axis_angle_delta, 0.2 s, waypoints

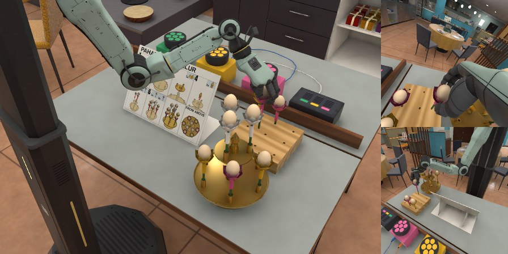R 556 -386 282, 23 -4 -97, -14 -99 0, 51, tips 19 20 149, 31 91 150, 8 89 149, -14 51 67. Base. Camera -371 -978 1060, 52 54 -66, 72 -69 0

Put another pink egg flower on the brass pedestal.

position: -2.0 2.6 0.0; rotation: 0.24 0.19 -0.95 1.6; gripper: 3.6; thumb: 0.1 1.6 -0.2; index: -0.1 -0.8 -0.1; middle: 0.0 -0.7 -0.2; ring: 0.0 0.0 0.0
base: 0.0 0.0 0.0
